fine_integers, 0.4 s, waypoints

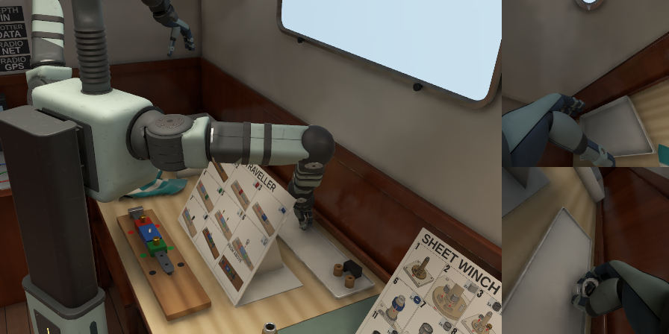R 509 -302 838, 12 -17 -98, 83 56 0, 15, tips 12 27 104, 19 55 105, 3 54 104, -10 51 102. L 521 191 1279, 0 0 -100, -100 0 0, 81, tips 13 10 103, 18 -89 104, 3 -89 105, -11 -90 102. Base. Camera -606 -912 1660, 72 52 -45, 60 -80 3
50887,-30228,83822,13784,26093,-1448,1493,1232,2707,10365,1875,5545,10526,322,5376,10443,-1025,5052,10204,52122,19091,127919,22207,-22210,-33,8060,1260,1029,10332,1776,-8900,10427,338,-8949,10526,-1057,-9013,10209,0,0,0

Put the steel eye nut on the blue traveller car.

50935,-30213,84377,13779,26089,-1440,24,1491,4409,9705,1752,4248,10027,352,4797,10234,-1027,5044,10206,52132,19097,127916,22204,-22204,-41,8060,1259,1029,10332,1776,-8900,10427,338,-8949,10526,-1057,-9013,10209,-24,-4,0
